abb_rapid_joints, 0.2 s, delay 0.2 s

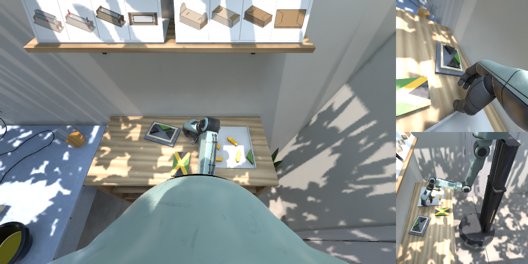R joints 7 10 101 27 -84 -43, 597 38 100, 0 1 -100, 77 64 1, 42, tips 19 26 148, 31 86 150, 8 87 150, -13 49 79. Torso joints 772. Base. Head 0 56. Camera 101 0 891, 56 0 -83, 0 -100 0
MoveAbsJ [7.5,9.7,101.3,26.7,-84.4,-43.4], vmax, fine, tool0;
g_MoveTo 41.6;
Set_thumb [19.3,25.9,148.2];
Set_index [30.7,86.2,149.9];
Set_middle [8.4,87.0,150.4];
Set_ring [-13.2,48.6,79.4];
Set_torso [772.4];
Set_base [0.0,0.0,0.0];
Set_head [-0.1,56.0];

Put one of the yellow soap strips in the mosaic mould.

MoveAbsJ [12.2,2.5,109.1,21.9,-81.2,-34.7], vmax, fine, tool0;
g_MoveTo 42.2;
Set_thumb [19.4,25.7,148.2];
Set_index [30.8,85.9,149.9];
Set_middle [8.4,87.0,149.4];
Set_ring [-13.2,48.9,79.5];
Set_base [0.1,0.0,0.0];
Set_head [0.1,56.0];
